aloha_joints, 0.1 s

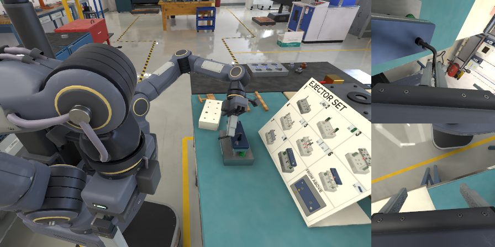R joints -19 -10 -2 103 -19 93 17, 302 -242 281, 0 0 -100, 0 100 0, 110. L joints 61 60 86 97 -30 68 -135, 453 151 137, -4 -80 -60, 35 -57 74, 5. Torso joints 479. Base. Camera 424 -384 589, -19 76 -62, 97 22 -2
[1.070, 1.047, 1.499, 1.699, -0.520, 1.192, -2.353, 0.05, -0.328, -0.177, -0.028, 1.794, -0.340, 1.630, 0.299, 1.00, 0.479, 0.000, 0.000, 0.000]

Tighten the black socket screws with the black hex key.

[1.011, 0.996, 1.454, 1.677, -0.530, 1.216, -2.279, 0.00, -0.327, -0.177, -0.028, 1.793, -0.339, 1.630, 0.298, 1.00, 0.479, 0.000, 0.000, 0.000]
